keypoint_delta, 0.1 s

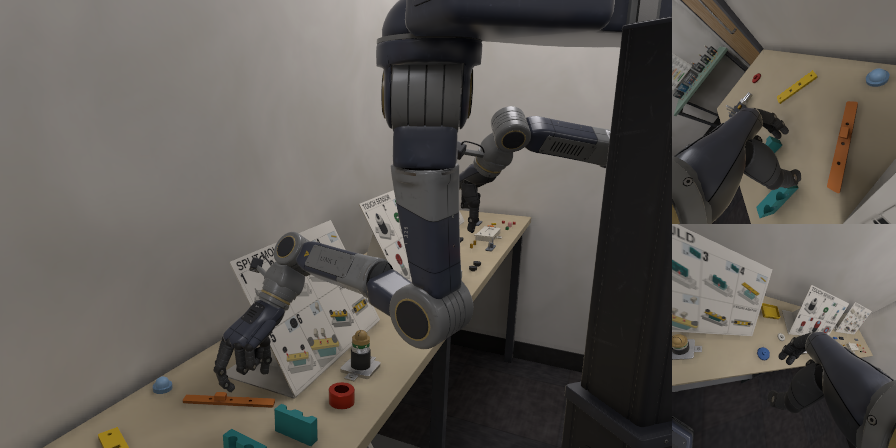R 273 262 1098, 0 100 0, -43 0 90, 52, tips 15 13 124, 24 80 126, 6 80 125, -10 40 66, -21 39 59. L -164 482 840, 1 100 0, 75 -1 66, 60, tips 15 -9 125, 23 -84 126, 6 -84 126, -10 -40 66, -22 -39 60. Base. Camera 580, 0 23 97, 100 0 0

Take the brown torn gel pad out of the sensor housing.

R457537487500500506499500495t500500500i500500500m500500500r500500500l500500500 L446503495508500476488500526t500500500i500500500m500500500r500500499l500500500 B500500500
